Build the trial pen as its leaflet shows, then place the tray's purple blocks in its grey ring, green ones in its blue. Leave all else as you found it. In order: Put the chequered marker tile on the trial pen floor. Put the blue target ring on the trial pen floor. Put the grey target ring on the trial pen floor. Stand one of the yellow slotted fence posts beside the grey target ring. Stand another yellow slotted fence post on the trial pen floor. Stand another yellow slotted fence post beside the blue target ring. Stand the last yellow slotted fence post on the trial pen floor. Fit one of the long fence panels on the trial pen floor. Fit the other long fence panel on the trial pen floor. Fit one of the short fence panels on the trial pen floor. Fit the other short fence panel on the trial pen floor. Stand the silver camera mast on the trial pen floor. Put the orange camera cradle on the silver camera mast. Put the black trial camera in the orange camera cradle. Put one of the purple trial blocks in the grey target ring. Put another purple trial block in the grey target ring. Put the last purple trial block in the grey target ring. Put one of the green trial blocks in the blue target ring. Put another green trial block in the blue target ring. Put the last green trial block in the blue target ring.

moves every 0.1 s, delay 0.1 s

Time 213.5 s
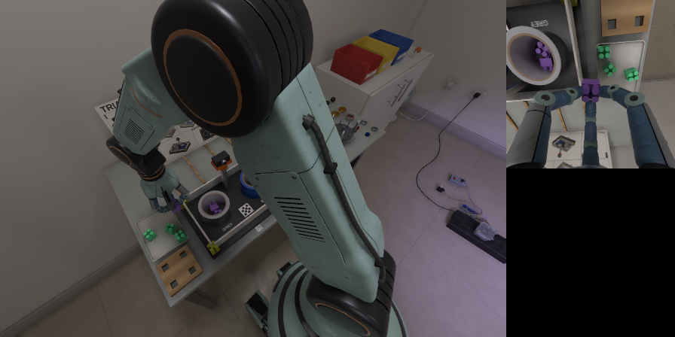C553 R444641324501600499400501493019t500480647i518511647m490506643e499520294

R551500509499500498500
R546503507
R537510506
R524517504500499499500
R511522502
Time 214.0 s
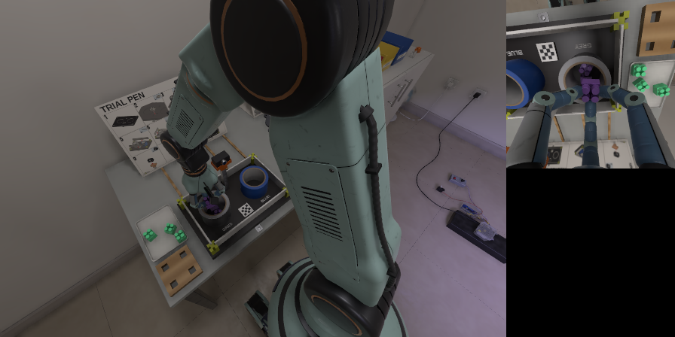C553 R466645328502600498400502493019t500480647i518511647m490506643e507516295

R503523501
R501519500
R500512500
R500505500
hold
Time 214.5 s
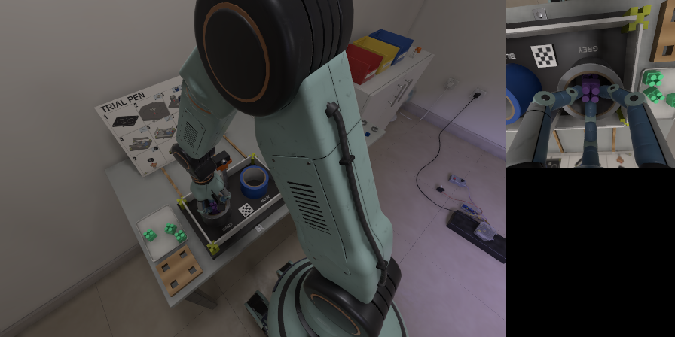C553 R467653328503600498400502492019t500480647i518511647m490506643e503519299

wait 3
Rt500504499i497495499
Rt500499500i499500500
Rt500498500i502501500m498501500
Rt500497499i502501499m497502500
hold
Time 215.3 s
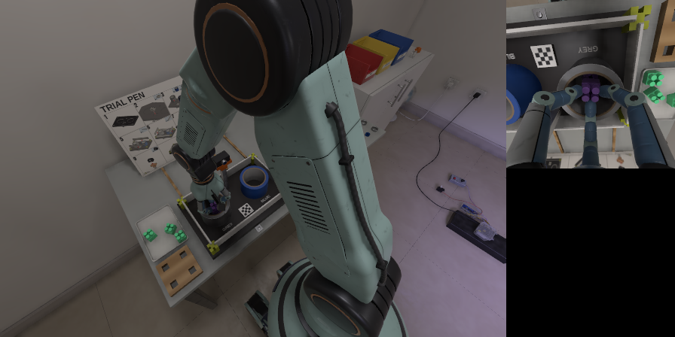C553 R467653328503600499400502492022t500477647i519512647m489506643e503519299

Rt500499500
Rm496502501
Rm495503502
Rm494503503
hold
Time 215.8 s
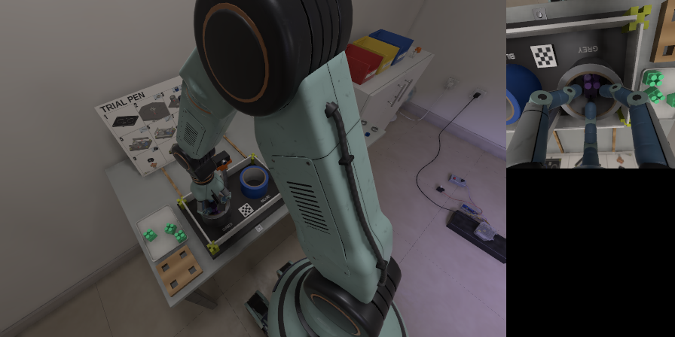C553 R467653328503600499400502492028t500476647i520512646m484509644e503519299

hold
R500491500m498501501
R499482499500501500500
R492479497501503500500
R484481493501507500500t500497500i503501500m497502500
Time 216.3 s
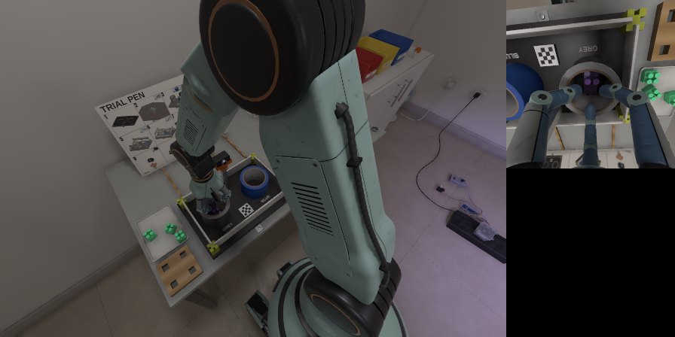C553 R466648328502600499400502494031t500476647i520512646m480511647e506517295

R471492488500512500500
R460503485500516500500t500498500
R454509483500518501500
R453510481501519501500
R453510480501519501500
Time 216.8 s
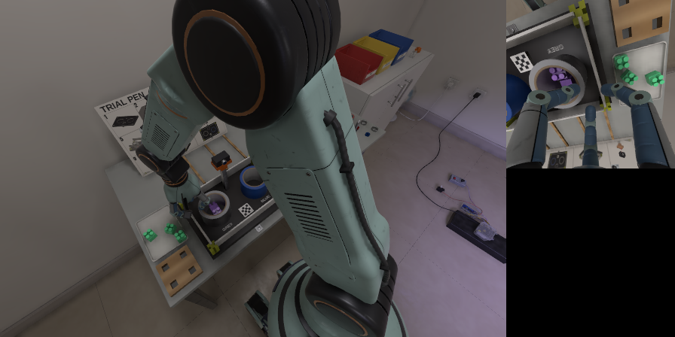C553 R448647320502600499402502520037t500473647i523513646m477513647e496521294

R452510481500519502500
R452510482500519502500
R454511481500519502500
R460514483500516502500
R469517488500513501500
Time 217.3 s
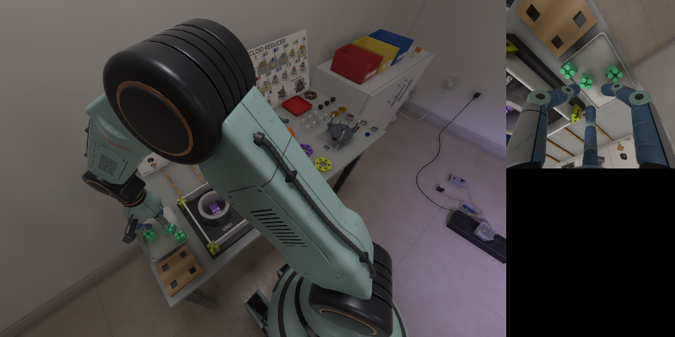C553 R422653310501600500415501553037t500473647i523513646m477513647e480532292

R482518493500508501500
R493516497
R499509500
R500503500500500501500
hold
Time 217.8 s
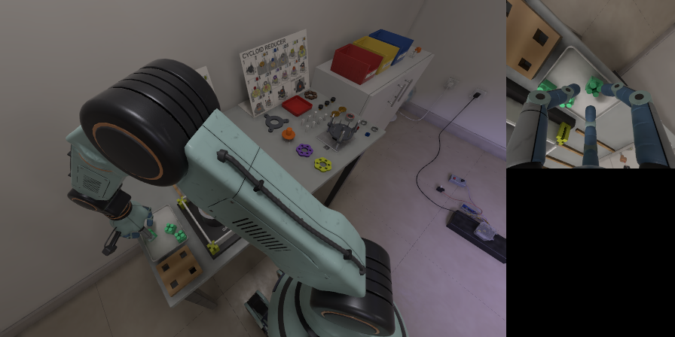C553 R415660307500600500421500561037t500473647i523513646m477513647e475537292

R500500500
hold
hold
R500508500
R500517500
R500520501
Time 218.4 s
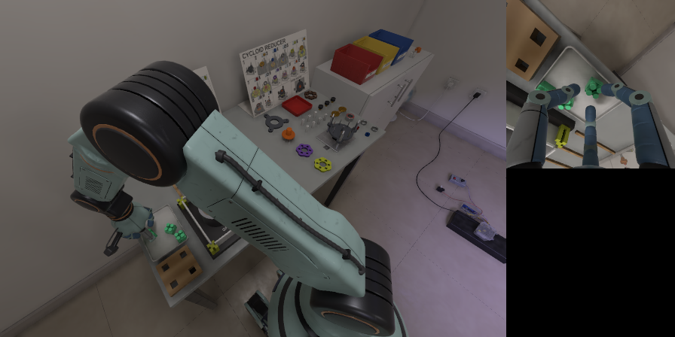C553 R415663307500600500421500561037t500473647i523513646m477513647e473539292

R500517501
R500510500
hold
hold
Rt500506500i495497500m505497500
Rt500512500i490494500m510494500
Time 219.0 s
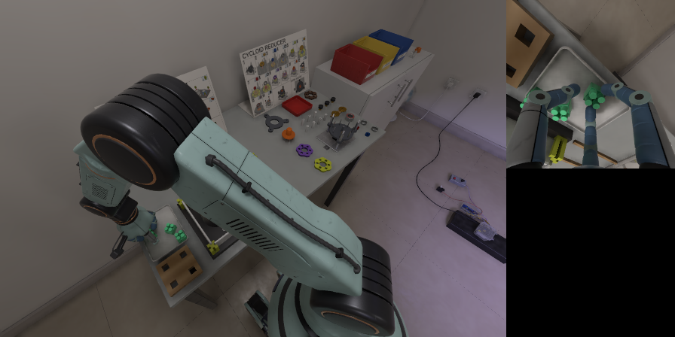C553 R415668308500600500421500561035t500475647i522513646m478513647e471541293

Ri490494500
Rt500503498i496498498m504498498
Rt500501497i493497495m508497495
Rt500501497
hold
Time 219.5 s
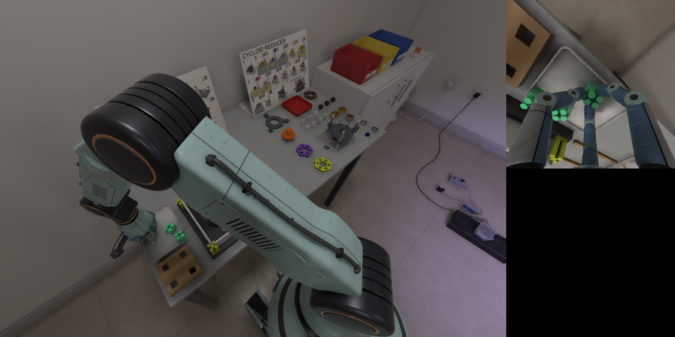C553 R415668308500600500421500561021t500484644i519508646m482508646e471541293

hold
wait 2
R500492500
R502483500
R509474501
R518468503
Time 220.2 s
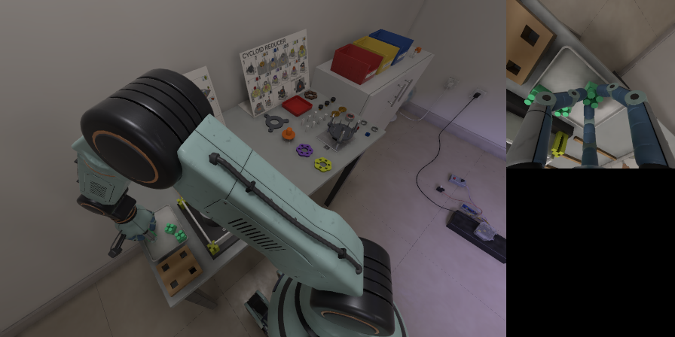C553 R416663308500600500421500561021t500485644i519508645m482507646e475537292

R531469505
R542473506501501500500
R546476507
R548477509
R548481511500501500500
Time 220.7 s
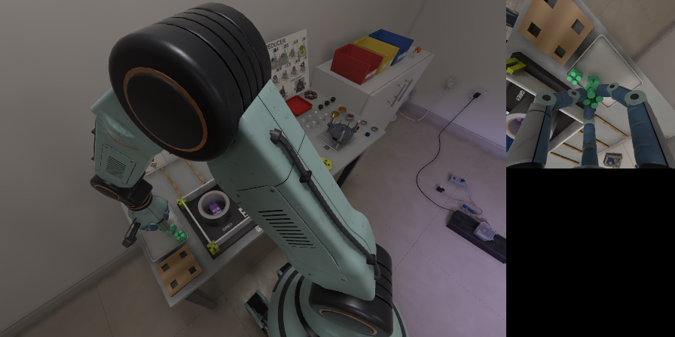C553 R436648311498600501421498562021t500485644i519508645m482507646e494521290

R549484514
R549488518500501499500
R548492521500501499500
R548496525
R546499527500501499500
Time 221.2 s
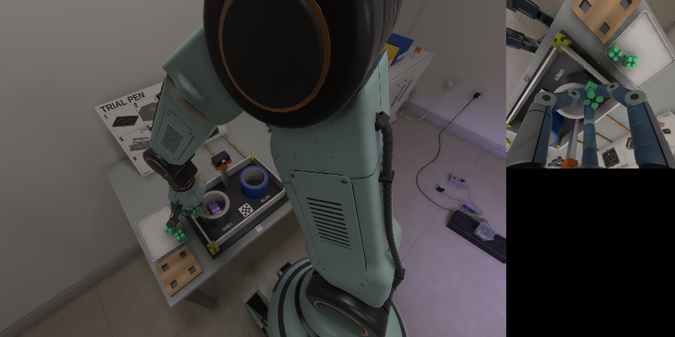C553 R462641320498600501422498563021t500485644i519508645m482507646e512513289

R544500531
R542500534501501500500
R540500537
R538500539501501499500
R536501540501501499500
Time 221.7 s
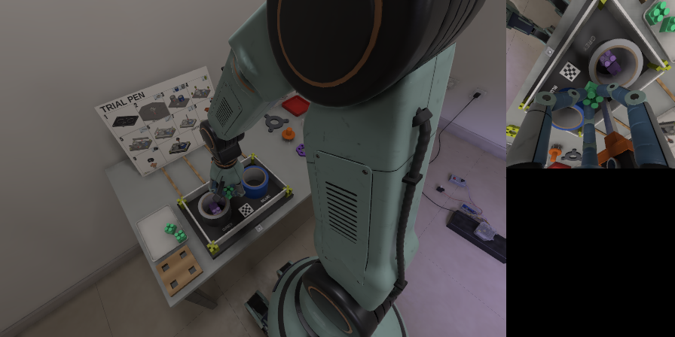C553 R485641338497600501423497564021t500485644i519508645m482507646e519512293

R533502539501501499500
R527507534
R520514526
R511521515501500500500
R504524506
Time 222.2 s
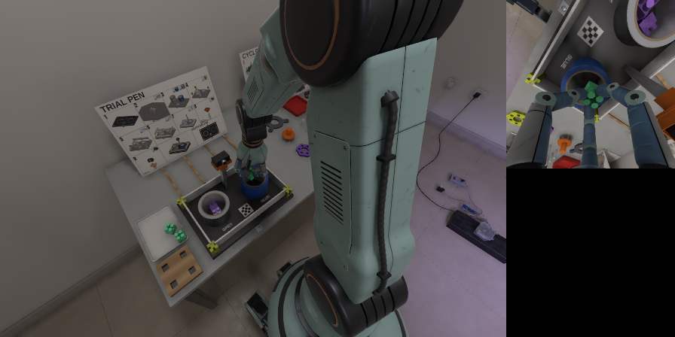C553 R499645355497600502424497565021t500485644i519508645m482507646e519516304

R501521502
R500516501
R500509500
hold
hold
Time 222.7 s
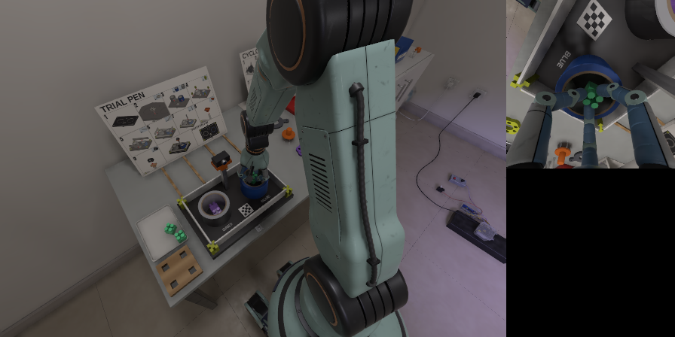C553 R500654355497600502424496565021t500485644i519508645m482507646e518519309

hold
hold
Rt500499501i494500498m506499498
Rt500496502i497501500m503501499
Rt500493503i500503501m499503501
Rt500493502i501504501m498504501
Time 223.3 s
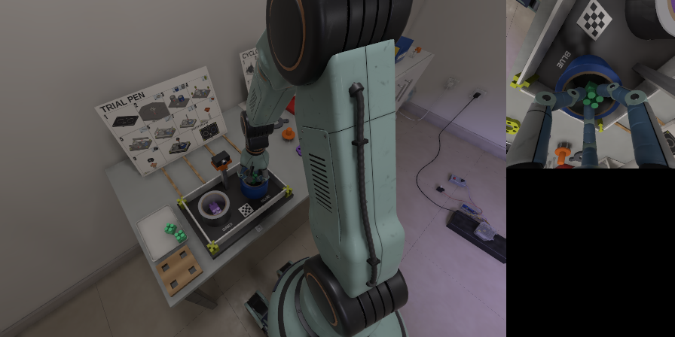C553 R500653355497600502424496565024t500481646i520509646m481508646e518519309

Rm498504501
Ri501503500m499503500
Ri500501500
hold
hold
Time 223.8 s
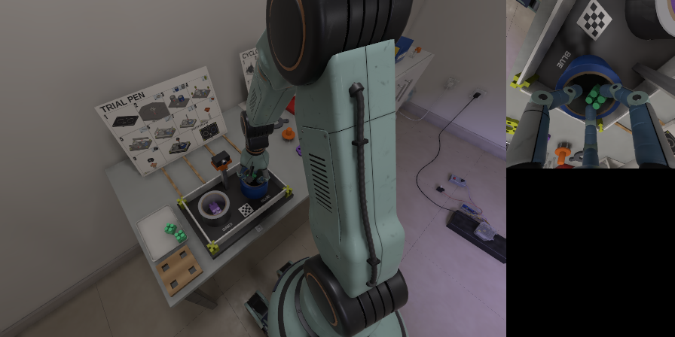C553 R500653355497600502424496565031t500477647i521512647m480512647e518519309

R500492500i500499500
R499484499m499500500
R496478494500502500500m500499500
R491477487500503500500t500497500i502501500m498501500
R482484476499505500500m498501500
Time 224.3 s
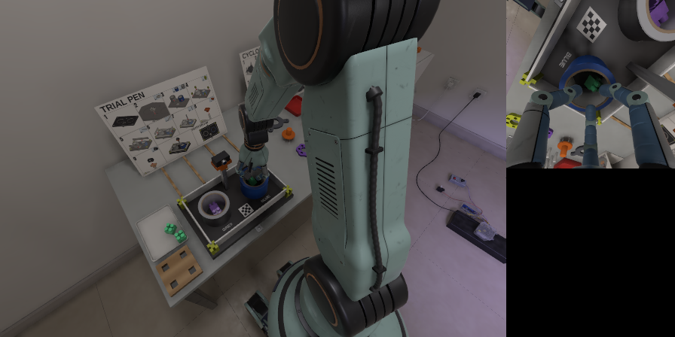C553 R498645353497600503426496567032t500476647i521512647m479512647e520515301

R475494466499507499500
R469499462499508499500i501501500
R466500461499508500500
R464501462499509501500
R460500465499510501500
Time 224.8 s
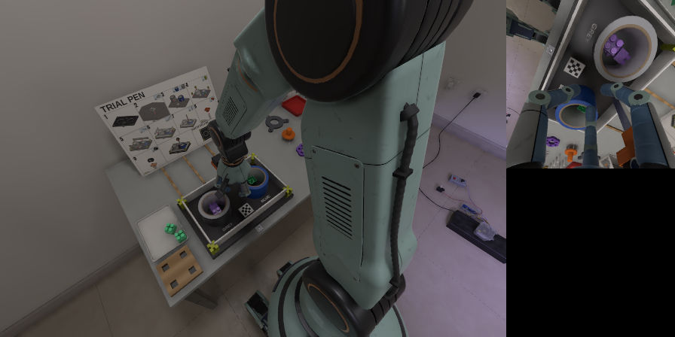C553 R481643333498600502437497577036t500474647i523513647m477513647e516512292

R457500469499509500500
R454501472498509500500
R453504477498509500500
R451507482499509501500
R450511486499509501500
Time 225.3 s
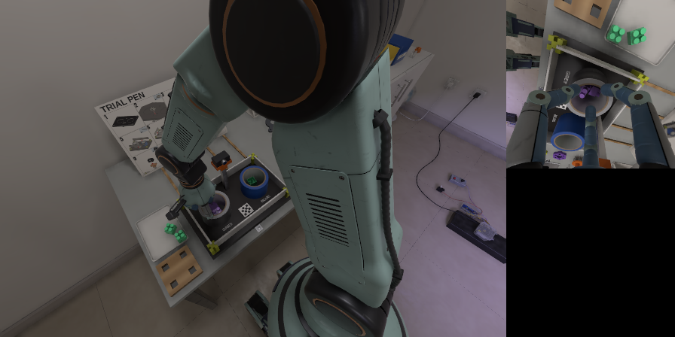C553 R457645319500600501451499587036t500474647i523513647m477513647e505516291

R450513489499509500500
R450515493499509500500
R452518496499508501500
R460521497500506501500
R471523498500504501500
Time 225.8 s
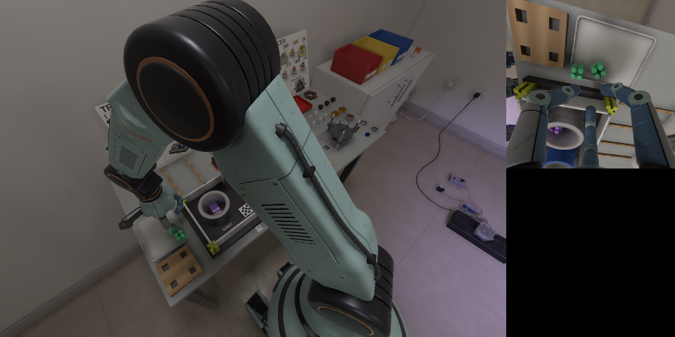C553 R432653315501600500465500594036t500474647i523513647m477513647e486527294

R484520499500503501500
R494515500
R499508500
R500503500
hold
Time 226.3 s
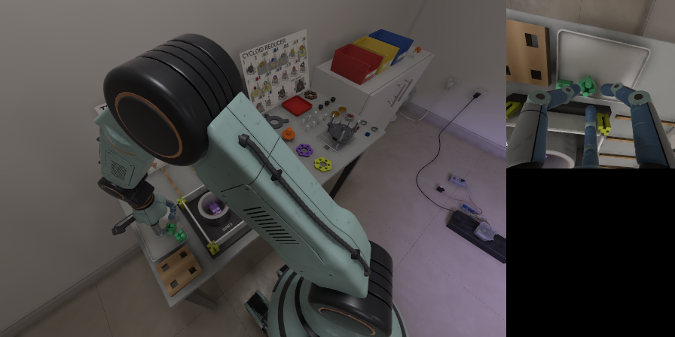C553 R427660314500600500467500594036t500474647i523513647m477513647e481532295

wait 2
R500509500
R499517500500499500500
R499520501
R500517500
R500510500
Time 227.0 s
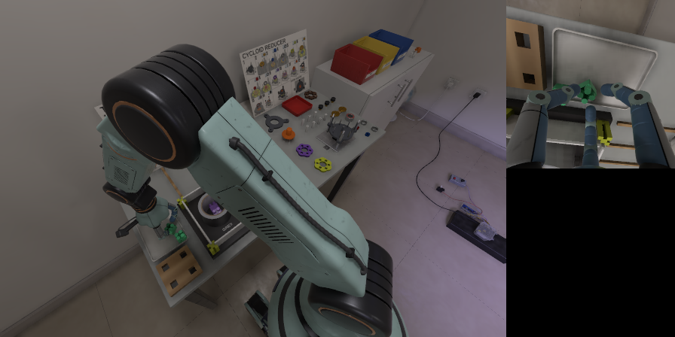C553 R427667315500600500466500594036t500474647i523513647m477513647e477537297

hold
hold
Rt500506500i495497500m505497500
Rt500504500i498499500m502499500
Rt500505499i494496498m506496498
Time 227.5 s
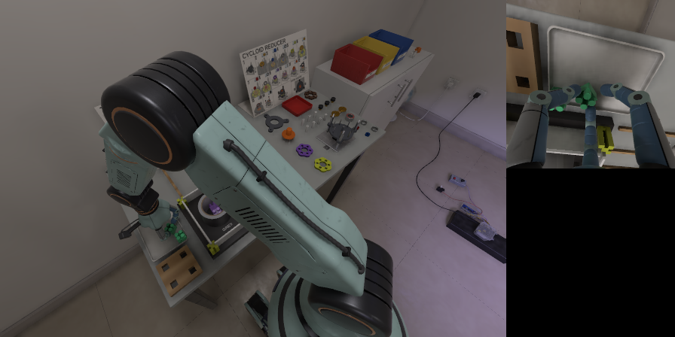C553 R427668315500600500466500594030t500477647i520512647m480512647e477537297

Rt500501500i496497500m500499500
hold
Ri497499501m499500500
Ri496498500
Rt500503499i497499499m504498499
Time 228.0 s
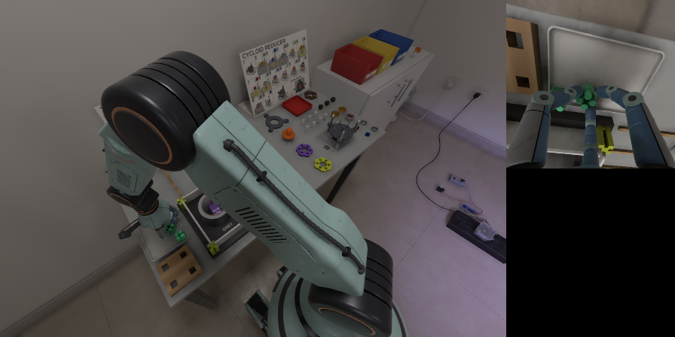C553 R427668315500600500466500594026t500478647i515509647m480512647e477537297

Rt500506498i494497497m508495497
hold
Ri497498498
Rt500505498m504495498
Rm504494498
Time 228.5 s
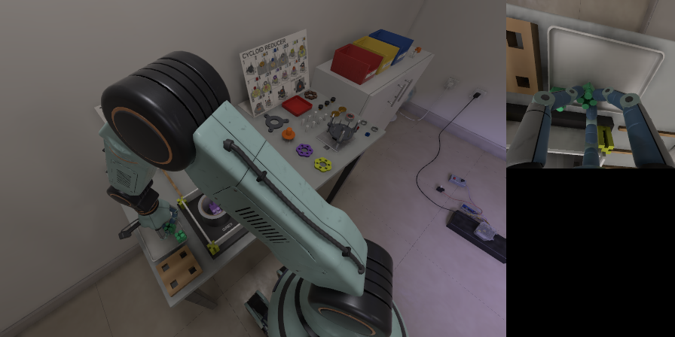C553 R427668315500600500466500594019t500480646i510506644m483512646e477537297

hold
Ri499499500
R500499500t500505498
R500492500m505493497
R501484499
R506474495
R513467490i499500499
R522466482500501500500
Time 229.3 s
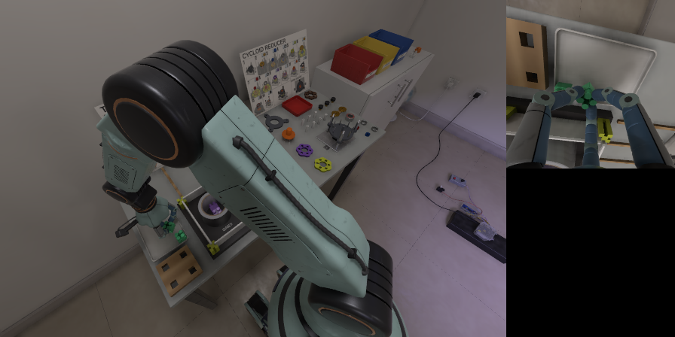C553 R429660313500600500466500594019t500480646i510505644m483512646e483530294

R530469476
R536473477499502500500t500507498i498499499m506492497
R541476482499502499500
R546481493500503499500
R549486503500504499500
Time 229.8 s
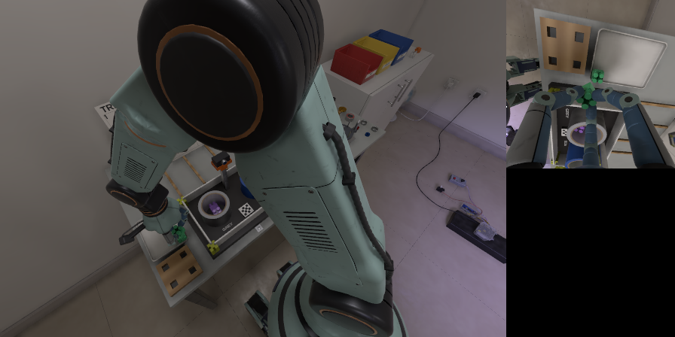C553 R445645303499600500469499595018t500480647i509505643m482511646e499517287

R549492513500504499500
R548496521500504499500
R548499525500504499500
R547500526500504499500
R547500527501504499500
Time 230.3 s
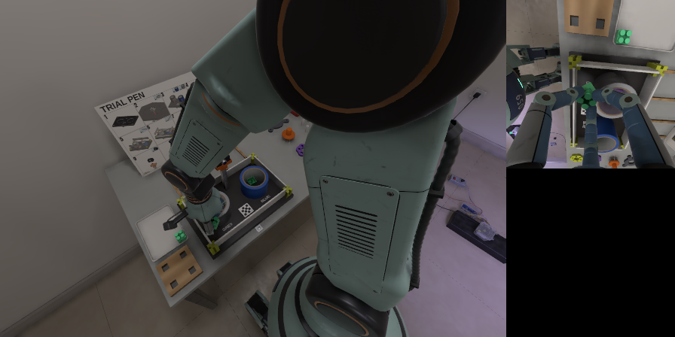C553 R471641310499600500475499597018t500480647i509505643m482511646e517510284

R546500527501504499500t500506497m505491496
R544500530501504499500
R541500534501504499500
R534501540501504499500
R524501546501504499500
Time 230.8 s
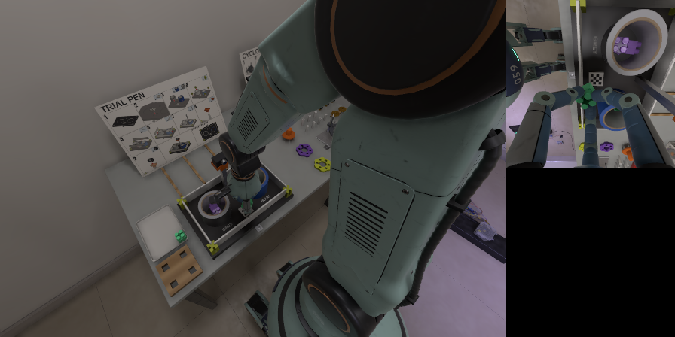C553 R497641328498600501484499599018t500480646i508505643m482511646e524509286

R512500551i500499500
R501501551501502499500
R497508542
R497515531
R498521518
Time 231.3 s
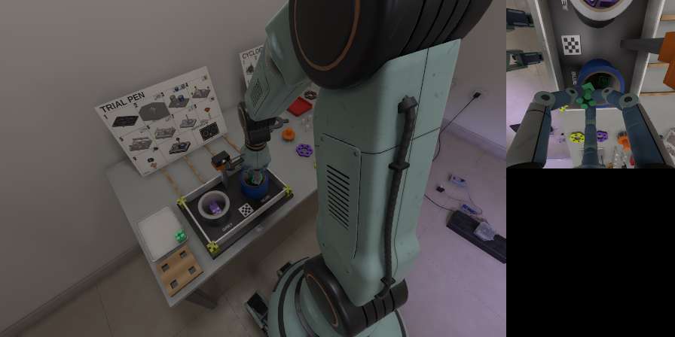C553 R500643352499600501487499599018t500480646i509505644m482511646e520515301

R499523507
R499520501
R500515500
R500509500
hold
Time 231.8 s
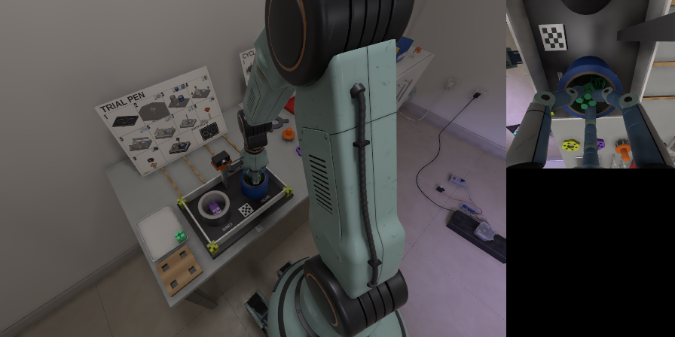C553 R500653355499600502487498599018t500480646i509505644m482511646e517519309

hold
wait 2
Rt500503499m503496499
Rt500499500i499500500m501500500
Rt500498500i502501500m498501500
Rt500497500i503502500m497501500
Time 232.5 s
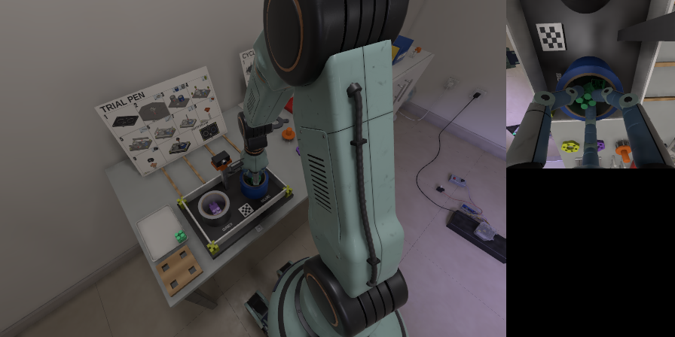C553 R500654355499600502487498599019t500479647i509505644m482511647e517519309

hold
Rt500499500i503502501
Ri507504502m501500500
Ri507504502m501500500
Ri507504502
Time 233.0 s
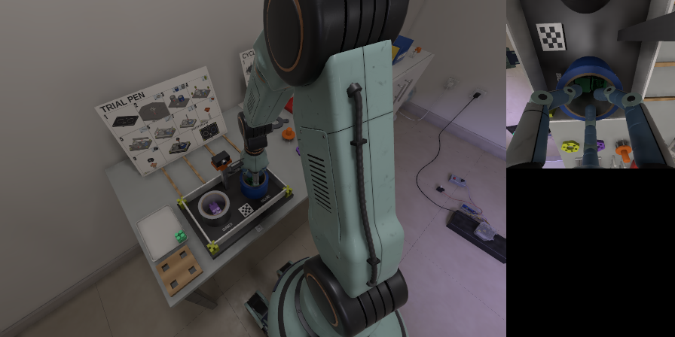C553 R500654355499600502487498599026t500476647i513508644m479512647e517519309

hold
hold
R500492500
R500483500
R500474499500501500500
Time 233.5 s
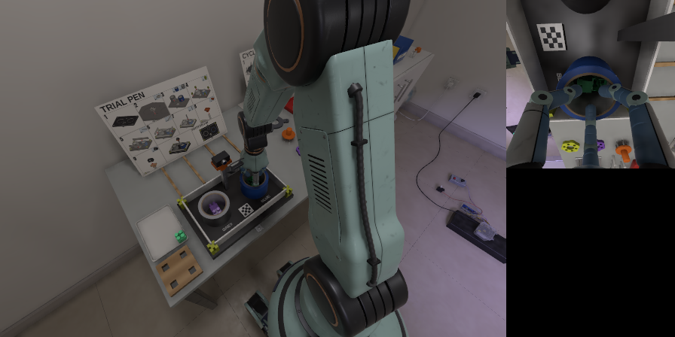C553 R500651355499600502487498599030t500476647i520512646m480512647e518518306

R501469496t500497500i503502500m497501500
R501469486499503500500
R499473474499506500500
R492481464500510500500
R484488459500514500500
